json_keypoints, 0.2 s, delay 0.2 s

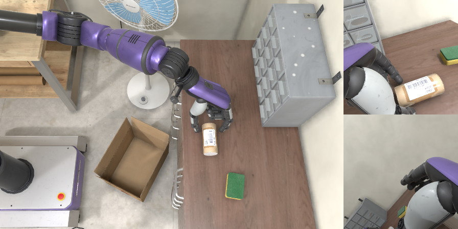R 639 -401 1158, 55 84 -5, 84 -55 -2, 168, tips 26 -18 216, 37 182 218, 7 183 219, -22 184 213, -49 181 180. L 1059 84 887, 1 -42 -91, -100 -1 -1, 46, tips 26 -32 218, 26 -132 219, 11 -76 130, -18 -70 115, -37 -68 104. Camera 868 -316 2033, 3 37 -93, 100 -1 2
{"right": {"points": [573.8, -501.5, 1164.4, 560.6, -349.7, 1159.3, 718.0, -452.5, 1156.4], "thumb": [26.2, -18.4, 216.2], "index": [36.9, 182.3, 218.3], "middle": [6.9, 183.1, 219.3], "ring": [-21.9, 183.8, 212.8], "little": [-49.1, 180.7, 180.0]}, "left": {"points": [1057.1, 134.6, 996.0, 1025.9, 83.5, 886.9, 1091.7, 83.9, 887.8], "thumb": [26.1, -32.1, 217.6], "index": [26.4, -132.1, 219.1], "middle": [10.7, -76.1, 130.1], "ring": [-17.5, -70.3, 115.2], "little": [-37.2, -68.1, 104.0]}}

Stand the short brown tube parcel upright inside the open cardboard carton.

{"right": {"points": [573.7, -501.4, 1164.2, 560.7, -349.6, 1159.0, 717.9, -452.6, 1156.3]}, "left": {"points": [1057.5, 134.6, 995.7, 1029.7, 83.5, 886.7, 1088.4, 83.8, 887.4], "thumb": [26.1, -37.1, 217.6], "index": [26.4, -128.6, 219.1], "middle": [10.7, -76.1, 130.3], "ring": [-17.7, -70.3, 115.8], "little": [-36.7, -68.0, 104.0]}}
